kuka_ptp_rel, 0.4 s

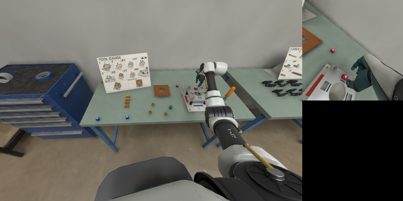R joints 48 31 57 26 -70 -7, 615 -518 988, 0 0 -100, 98 -18 1, 20, tips 15 22 125, 15 72 126, 6 43 74, -10 41 65, -22 39 59. Torso joints 402. Base. Head -12 48. Camera 74 -22 1502, 65 -14 -75, -21 -98 0

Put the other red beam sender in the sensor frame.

PTP_REL {A1 0.65, A2 0.12, A3 -1.69, A4 0.36, A5 0.74, A6 -0.78}
SET_base({forward 10.4, left -37.4, turn_left 2.22})
